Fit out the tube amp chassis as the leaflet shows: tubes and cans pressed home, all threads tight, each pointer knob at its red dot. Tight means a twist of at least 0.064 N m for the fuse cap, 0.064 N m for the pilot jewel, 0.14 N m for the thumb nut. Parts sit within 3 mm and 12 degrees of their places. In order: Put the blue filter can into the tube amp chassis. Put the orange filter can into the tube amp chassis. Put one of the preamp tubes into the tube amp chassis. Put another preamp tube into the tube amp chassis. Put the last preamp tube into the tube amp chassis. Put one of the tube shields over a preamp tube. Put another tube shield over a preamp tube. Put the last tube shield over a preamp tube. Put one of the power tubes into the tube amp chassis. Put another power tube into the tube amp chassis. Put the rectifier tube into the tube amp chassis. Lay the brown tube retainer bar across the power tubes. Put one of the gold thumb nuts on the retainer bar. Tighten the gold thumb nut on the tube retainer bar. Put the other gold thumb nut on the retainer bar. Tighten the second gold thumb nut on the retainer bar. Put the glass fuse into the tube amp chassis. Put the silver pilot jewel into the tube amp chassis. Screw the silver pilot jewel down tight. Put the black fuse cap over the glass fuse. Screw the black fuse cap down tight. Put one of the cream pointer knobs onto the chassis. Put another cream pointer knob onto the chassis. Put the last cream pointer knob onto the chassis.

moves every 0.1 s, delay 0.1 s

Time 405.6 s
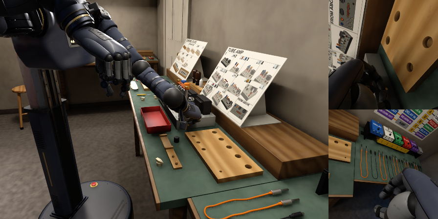C523 R472535360500600500596500472006t515532624i515562625m506543574r490540566l479539560e376493331 L525601456484581557404500473000t518462606i519447608m507456567r490459560l479459554e472551493

L500478502498498500500i500503499e511493509
L500479498497499500500t501496498i501504498m500500499r500500499l500500499e499502502
L500479498497499499500t500498499i500503499e479517491
L499480501498498499500t500497499e469522484
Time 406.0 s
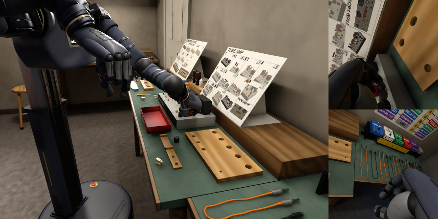C523 R473535361500600500596500472006t515532624i515562625m506543574r490540566l479539560e376493331 L525591456484583554404500472000t518462606i519447608m507456567r490459559l479459554e476549496

L498480506493494498500i501504498e469520487
L497475509484488493500t501496498m500499499e471519493
L496478512477483489500t501495497i501504497m500499498r499499498l500499499e474519502
L495486514475482487500i501505497l500499498e481518513
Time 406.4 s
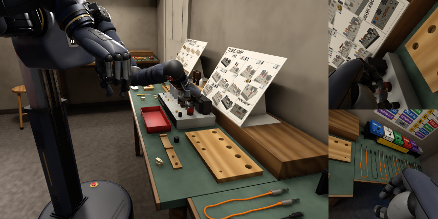C523 R472535360500600500596500472006t515532624i515562625m506543574r490540566l479539560e376493331 L524582457484592536408500460000t518463607i519447608m507456566r490459559l479459554e463558491

L494493513476482486500t501494497m500500498e488517523
L493496511477481485500r500499498e492516530
L493498510478481483500t501495497i501504497m500500498l500500499e493514534
L493499510479482481500t500496498m500500499r500499499e486514531
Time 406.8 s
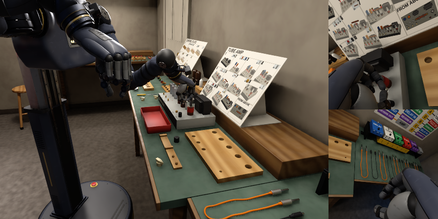C523 R472535360500600500596500472006t515532624i515562625m506543574r490540566l479539560e376493331 L522579461501600499423500436000t518462607i519447608m507456564r490457556l478458552e457565500

L492499509481482480500i500503498e475516523
L491499508482482479500t500498499i500502499m500500502r500501502l501501501e468516516
L492500508483482477500i500503499m500500503r500501503l501501502e466515513
L492501508485482476500i500502499m500500503e466513513
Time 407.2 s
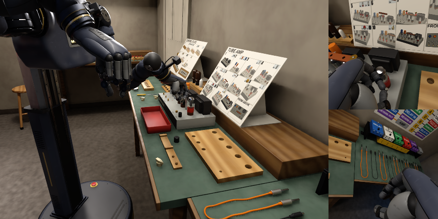C523 R472535360500600500596500472006t515532624i515562625m506543574r490540566l479539560e376493331 L520578464535591476443500418000t517462606i519447608m507456564r490458557l478459552e447572511

L492504507486482475500m500500503l500500502e467510512
L492509506488482474500r500500501e470507510
L493517505491485479500t501497498i501503498e476505508
L496523503495491487500t501497499e485503506
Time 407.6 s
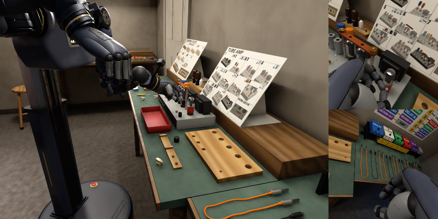C523 R472535360500600500596500472006t515532624i515562625m506543574r490540566l479539560e376493331 L518580467571566475466500406000t517462606i519447608m507456567r490458559l478459554e433576516

L499520501498496494500
L500510501t500497499r500501501
L500503500
L500500500
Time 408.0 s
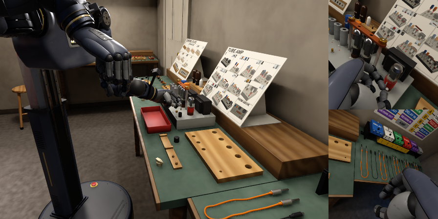C523 R473535360500600500596500472006t515532624i515562625m506543574r490540566l479539560e376493331 L518586467577559477471500404000t518463607i519447608m507456567r490459560l478459554e429577518

hold
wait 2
L501499500
hold
hold
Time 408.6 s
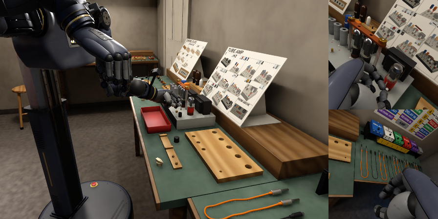C523 R473535360500600500596500472006t515532624i515562625m506543574r490540566l479539560e376493331 L518586467577559477471500404000t518463607i519447608m507456567r490459560l478459554e429577517

hold
L499502501498499501500
L498503501497499502500
L498503501496500503500
L498503501496501503500
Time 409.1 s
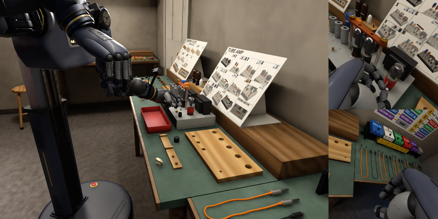C523 R473535360500600500596500472006t515532624i515562625m506543574r490540566l479539560e376493331 L518587467577560476472498404000t518463607i519447608m507456567r490459560l478459554e428577517

L499504501498500502500
L500504501
hold
L500501500
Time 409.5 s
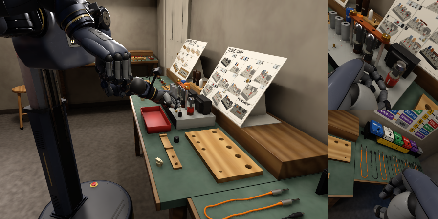C523 R472535360500600500596500472006t515532624i515562625m506543574r490540566l479539560e376493331 L517588468575561474472493404000t518463607i519447608m507456567r490459560l478459554e427577517

hold
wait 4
L499500500
L499501500
hold
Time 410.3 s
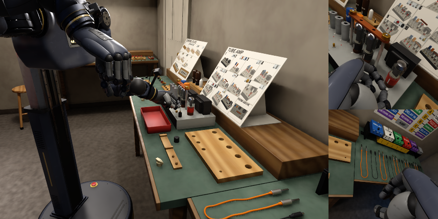C523 R473535360500600500596500472006t515532624i515562625m506543574r490540566l479539560e376493331 L517589468575561474472494404000t518463607i519447608m507456567r490459560l478459554e427577517

L500502500
L500502500
L500502500
L500502500
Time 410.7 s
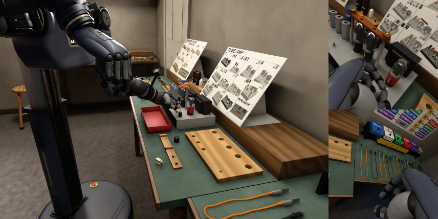C523 R472535360500600500596500472006t515532624i515562625m506543574r490540566l479539560e376493331 L517589467575561474472494404000t518463607i519447608m507456567r490459560l478459554e427577517

hold
L500502500
L500502500
L500502500
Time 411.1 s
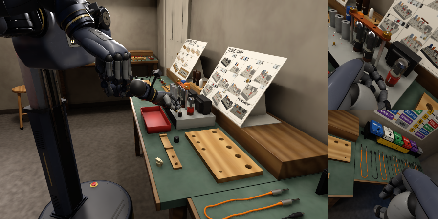C523 R472535360500600500596500472006t515532624i515562625m506543574r490540566l479539560e376493331 L517590467575561474472494404000t517463607i519447608m507456567r490459560l478459554e427577517

L500502500
hold
hold
hold
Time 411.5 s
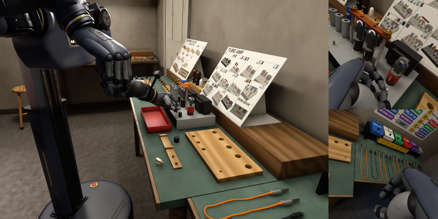C523 R472535360500600500596500472006t515532624i515562625m506543574r490540566l479539560e376493331 L517591467575561474472494404000t517463607i519447608m507456567r490459560l478459554e427577518

L500502501
L500503501
L500504501
L500504500t501497498i500502499
L500503500
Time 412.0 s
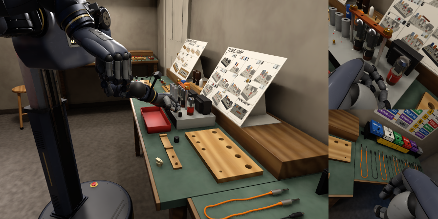C523 R472535360500600500596500472006t515532624i515562625m506543574r490540566l479539560e376493331 L517592468575561474472493404000t517463607i519447608m507456567r490459560l478459554e426577518

L500503500
hold
L500502500
hold
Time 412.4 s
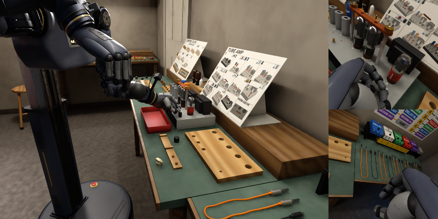C523 R472535360500600500596500472006t515532624i515562625m506543574r490540566l479539560e376493331 L517593468575561474472494404000t518462607i519447608m507456567r490459560l478459554e426577518

hold
hold
Lt500498499i500501499
Lt501500500i500501500
Lt500502500i500498500
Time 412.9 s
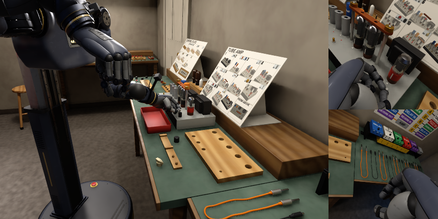C523 R472535360500600500596500472006t515532624i515562625m506543574r490540566l479539560e376493331 L517594468575561474472494404000t518462607i519447608m507456567r490459560l478459554e426577518

Lt500503500i500497500
Lt499505500i499494500
Lt500506500i499491500m500501503r500500502l500500502
Lm500501505
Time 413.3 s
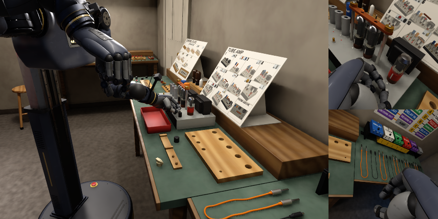C523 R472535360500600500596500472006t515532624i515562625m506543574r490540566l479539560e376493331 L517594468575561474472494404000t518465607i519444608m507456567r490459560l478459554e426577518

hold
Lt500501500m500500504r500500502l500500502
Lr500500502
L499499501r500500502
